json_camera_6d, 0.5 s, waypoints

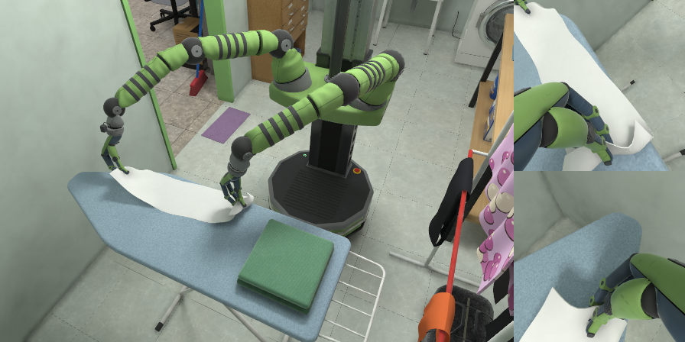R -523 2 1453, 46 87 19, -84 36 40, 0, tips 15 31 146, 24 45 145, 6 46 144. L -56 116 1325, 31 85 43, 84 -3 -54, 0, tips 15 -32 146, 24 -46 144, 7 -45 145. Camera 1969, -5 -68 -73
{"right": {"position": [-0.523, 0.002, 1.453], "rotation": [-0.280, 0.351, -0.894, -0.841, 0.359, 0.404], "gripper": 0.000, "thumb": [0.015, 0.031, 0.146], "index": [0.024, 0.045, 0.145], "middle": [0.006, 0.046, 0.144]}, "left": {"position": [-0.056, 0.116, 1.325], "rotation": [0.448, -0.527, 0.722, 0.838, -0.032, -0.544], "gripper": 0.000, "thumb": [0.015, -0.032, 0.146], "index": [0.024, -0.046, 0.144], "middle": [0.007, -0.045, 0.145]}}

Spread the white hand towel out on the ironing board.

{"right": {"position": [-0.528, 0.013, 1.468], "rotation": [-0.260, 0.327, -0.908, -0.871, 0.326, 0.367], "gripper": 0.000, "thumb": [0.016, 0.045, 0.145], "index": [0.020, 0.034, 0.140], "middle": [0.005, 0.042, 0.141]}, "left": {"position": [-0.051, 0.127, 1.334], "rotation": [0.445, -0.528, 0.723, 0.841, -0.031, -0.541], "gripper": 0.000, "thumb": [0.016, -0.046, 0.145], "index": [0.021, -0.037, 0.140], "middle": [0.006, -0.040, 0.142]}}
